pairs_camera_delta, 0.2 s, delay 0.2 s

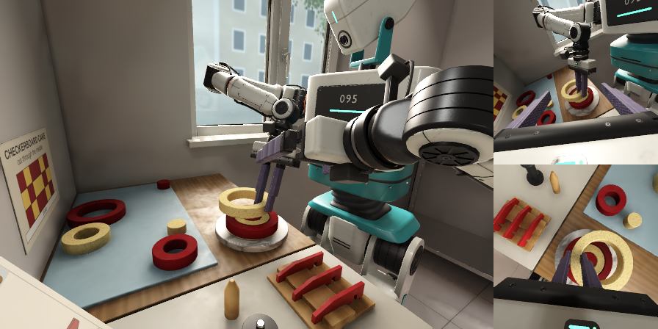R 44 110 608, -24 97 -1, -78 -18 60, 25. L 93 -4 427, -28 13 95, 95 14 26, 128. Base. Camera 1209, 2 -96 -26

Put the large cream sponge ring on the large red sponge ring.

R: position x=+21 y=+12 z=-5 rotation rx=+0.1 ry=-2.0 rz=-0.6 grip=-5 | L: position x=+0 y=-1 z=+0 | base forward=+0 left=+0 turn_left=+0.0
